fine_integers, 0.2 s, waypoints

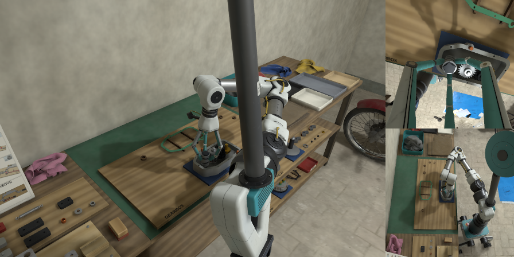R 343 -253 94, 2 2 -100, -43 -90 -2, 30, tips 0 -22 200, 18 10 199, -18 10 199. Base. Camera -107 584 872, 43 -70 -56, -84 -54 3
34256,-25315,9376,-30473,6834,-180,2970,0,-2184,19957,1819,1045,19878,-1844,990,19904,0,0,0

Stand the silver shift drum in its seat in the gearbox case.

34260,-25341,9368,-30466,6837,-179,1497,0,-84,19257,-511,-485,18883,677,-720,18805,-3,13,0
